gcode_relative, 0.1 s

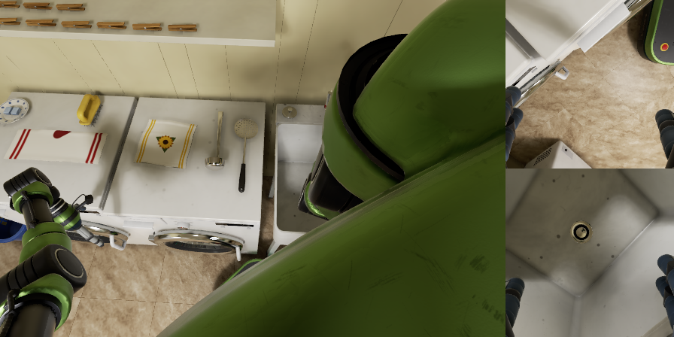R 215 -624 394, 0 0 -100, 100 0 0, 126, tips 0 -75 146, 12 74 147, -12 74 147. L 600 220 395, 0 0 -100, -100 0 0, 126, tips 0 75 145, 12 -74 147, -12 -74 147. Camera 81 -43 1251, 33 -30 -90, -67 -74 0

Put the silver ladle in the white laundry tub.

T1 G91 G1 X0.2 Y-0.2 Z0.0
T1 M100 (thumb) 0.0 1.0 0.0
T1 M100 (index) 0.0 -1.0 0.0
T1 M100 (middle) 0.0 -1.0 0.0
T2 G91 G1 X0.1 Y0.4 Z0.1
T2 M100 (thumb) 0.0 -1.0 0.0
T2 M100 (index) 0.0 1.0 0.0
T2 M100 (middle) 0.0 1.0 0.0
